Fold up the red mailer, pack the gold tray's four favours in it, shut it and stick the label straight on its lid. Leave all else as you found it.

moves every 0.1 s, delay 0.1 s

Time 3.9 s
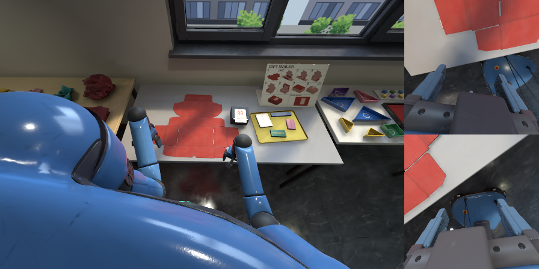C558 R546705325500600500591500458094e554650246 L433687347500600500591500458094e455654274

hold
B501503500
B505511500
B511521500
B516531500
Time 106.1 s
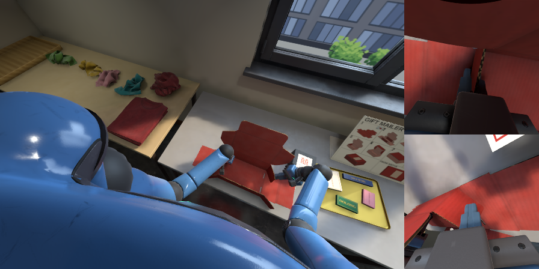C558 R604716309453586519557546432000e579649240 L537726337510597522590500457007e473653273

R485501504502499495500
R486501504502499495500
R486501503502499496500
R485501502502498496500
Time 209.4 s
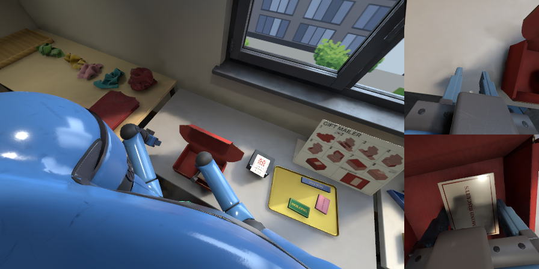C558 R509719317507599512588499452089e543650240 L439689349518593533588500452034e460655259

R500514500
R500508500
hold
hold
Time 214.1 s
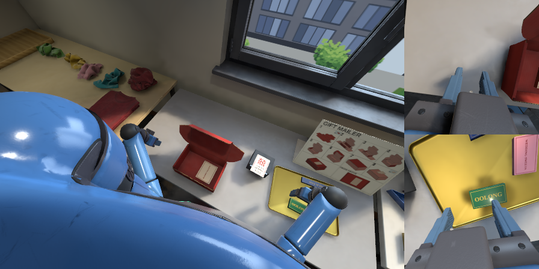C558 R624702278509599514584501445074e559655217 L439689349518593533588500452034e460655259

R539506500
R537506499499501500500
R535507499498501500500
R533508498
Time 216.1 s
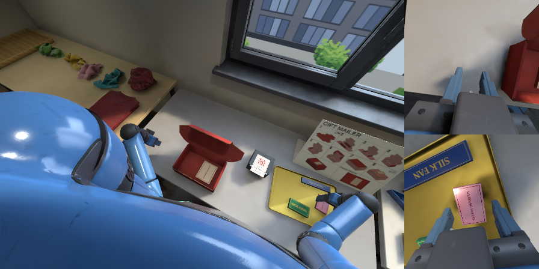C558 R663720275508599511582500443074e589648232 L439689349518593533588500452034e460655259

R499509499500499500500
R499508499
hold
R499501500
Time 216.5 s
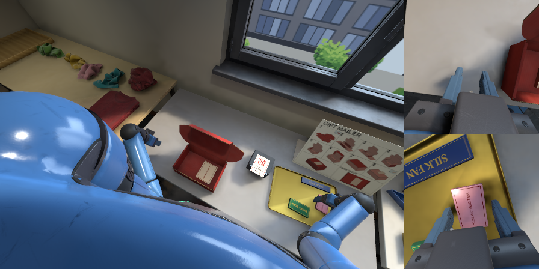C558 R663724274508599512582500443074e589647232 L439689349518593533588500452034e460655259

R500500500500500499495
hold
hold
R500499500500500500495
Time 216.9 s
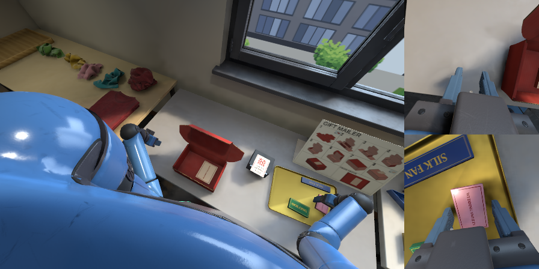C558 R663724274509599512582499443069e589648232 L439689349518593533588500452034e460655259

hold
R500500500500500500495
hold
R500500500500500500495
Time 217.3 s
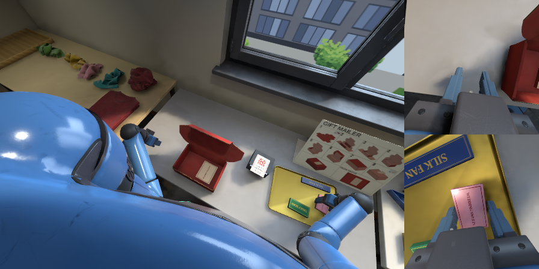C558 R663724274509599511582499443059e589648232 L439689349518593533588500452034e460655259

hold
R500500500500500500495
hold
R500500500500500500495
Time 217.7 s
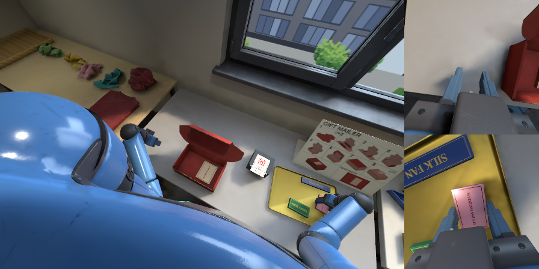C558 R663724274509599511582499443054e589648232 L439689349518593533588500452034e460655259

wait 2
R496487501
R493475502
R490475501
R485481501500499501500
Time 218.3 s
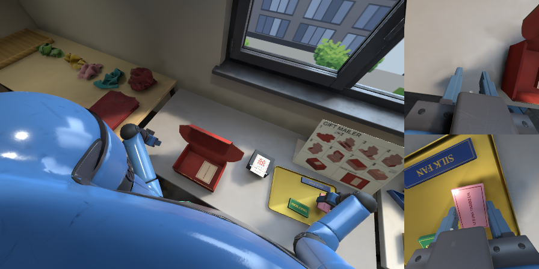C558 R661717275509599512582499443054e586649231 L439689349518593533588500452034e460655259

R480484502500497501500
R476486503500496500500
R472487502500494500500
R468487501500492501500
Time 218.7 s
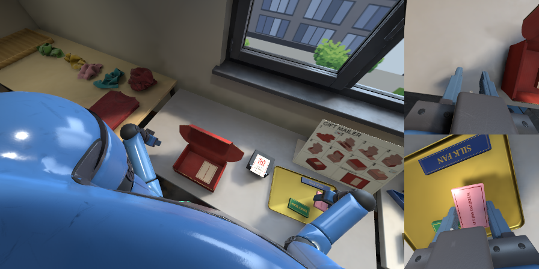C558 R651710276508599512585499447054e579651228 L439689349518593533588500452034e460655259

R464488501500491501500
R460489502500490500500
R458490503500490500500
R458490504500489500500
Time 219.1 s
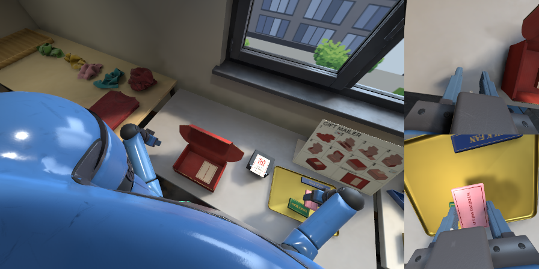C558 R635705276506599513592499460054e568654223 L439689349518593533588500452034e460655259

R459492505500489501500
R460494506500489501500
R461495506500489501500
R461496506500490500500
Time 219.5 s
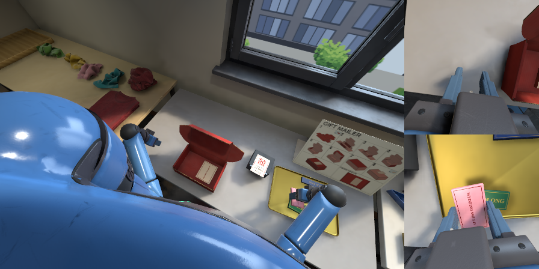C558 R614702279504599513598499478054e556655215 L439689349518593533588500452034e460655259

R460496508500490500500
R458495509500489501500
R457495510500488501500
R457495510501488501500
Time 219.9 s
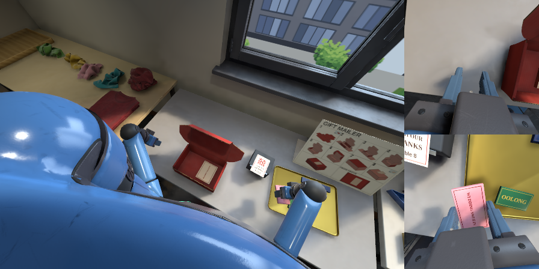C558 R596700283502599513600499495054e553655208 L439689349518593533588500452034e460655259

R458496509501488501500
R458496509500488501500
R458497510500487501500
R458497511500487500500
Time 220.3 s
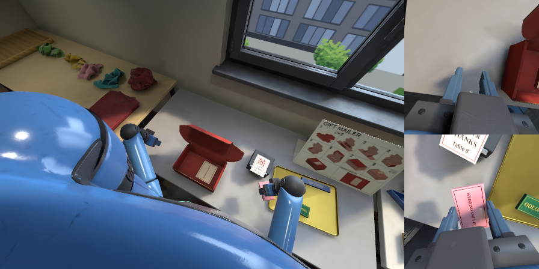C558 R577698287499599514599499514054e553654204 L439689349518593533588500452034e460655259

R459498513500488500500
R460498515500488501500
R460499516500487501500
R461500516500487501500
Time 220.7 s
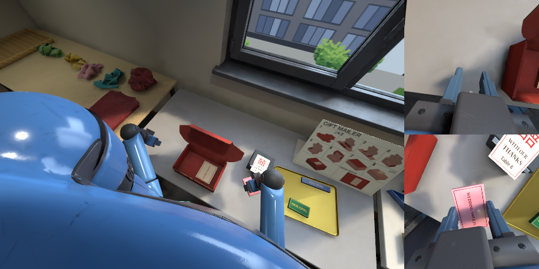C558 R559697292497599513595499533054e556655207 L439689349518593533588500452034e460655259

R462500518500487501500
R462500518500487501500
R462500518500486501500
R462501519500486501500
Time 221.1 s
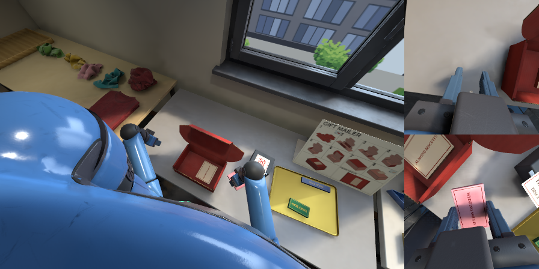C558 R544697299494599512587499549054e557655213 L439689349518593533588500452034e460655259

R463501519501486500500
R464501518501487500500
R465501518500487501500
R466501517500488501500
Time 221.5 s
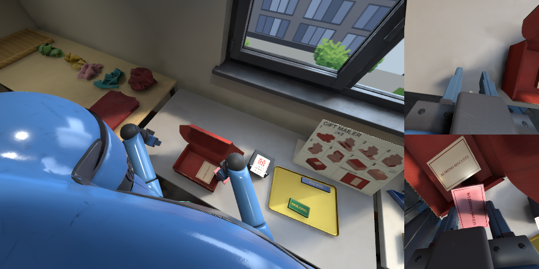C558 R527698307492599511575499566054e555654223 L439689349518593533588500452034e460655259

R466500518500489500500
R465500520500489500500
R466501520500490501500
R466504520500491501500
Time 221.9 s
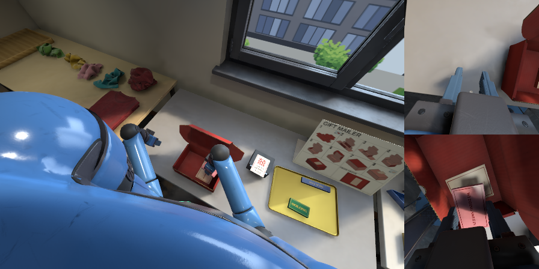C558 R512699315490599508563500578054e549652235 L439689349518593533588500452034e460655259

R467508521500491500500
R468511520501491500500
R472513517501493501500
R477515514500495501500
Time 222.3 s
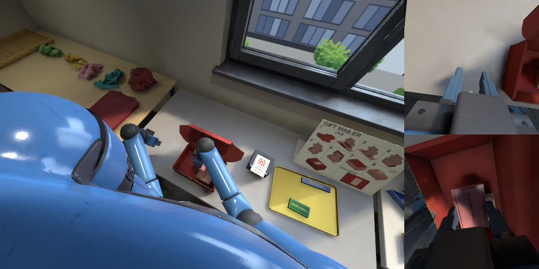C558 R498703324489599507551500586054e541648247 L439689349518593533588500452034e460655259

R482519511
R486523509
R490528507
R494531504
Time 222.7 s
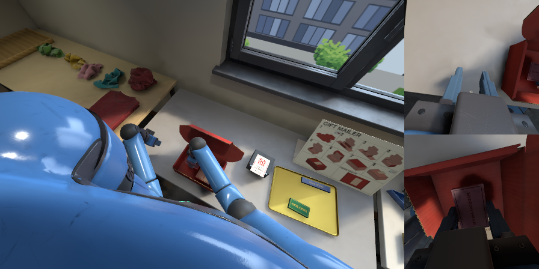C558 R489714329488599506549500587054e534642256 L439689349518593533588500452034e460655259

R497530502
R500525501501500500500
R501514500
hold
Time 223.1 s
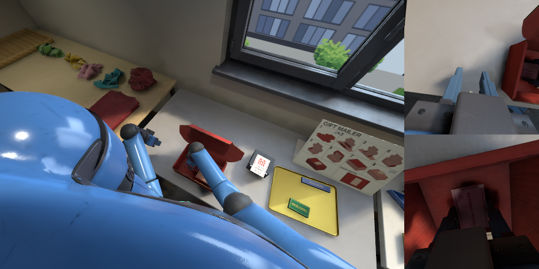C558 R489725329488599507548500588055e532639259 L439689349518593533588500452034e460655259

hold
hold
R501501500500500500514
hold
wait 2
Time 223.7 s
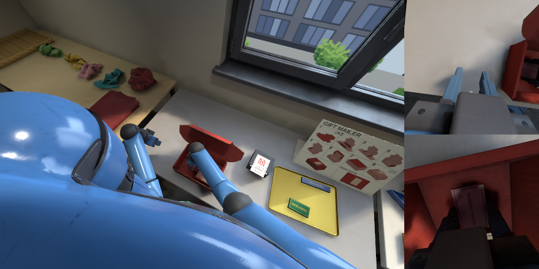C558 R489725330488599507548500587054e532639260 L439689349518593533588500452034e460655259

hold
R500500500
hold
hold
R500488500
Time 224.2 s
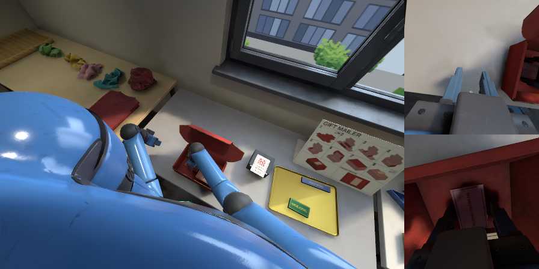C558 R489725330488599507548500587068e532639260 L439689349518593533588500452034e460655259

R500476500
R500472500
R502473498
R508472494
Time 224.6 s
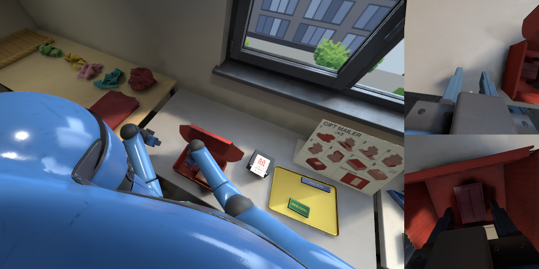C558 R489715329488599507548500587068e534642256 L439689349518593533588500452034e460655259

R514472489
R520476485
R525481482
R528487483
